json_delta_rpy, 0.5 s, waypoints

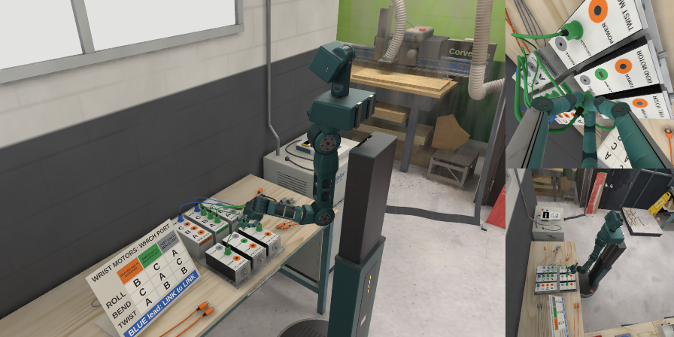R 380 114 187, 46 0 -89, -40 89 -21, 10, tips 0 -20 152, 0 0 149, -17 10 152. Base. Camera -559 1183 1252, 56 -67 -48, -78 -63 -2

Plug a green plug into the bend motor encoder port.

{"arm": {"position": {"x": 0.5, "y": -1.0, "z": -33.5}, "rotation": {"roll": 0.2, "pitch": 0.0, "yaw": -0.1}, "grip": 0.00, "thumb": {"thumb_x": 0.0, "thumb_y": 16.2, "thumb_z": -7.5}, "index": {"index_x": -13.0, "index_y": -7.4, "index_z": -10.2}, "middle": {"middle_x": 20.1, "middle_y": -12.1, "middle_z": -11.3}}, "base": {"forward": -0.2, "left": 0.0, "turn_left": 0.0}}
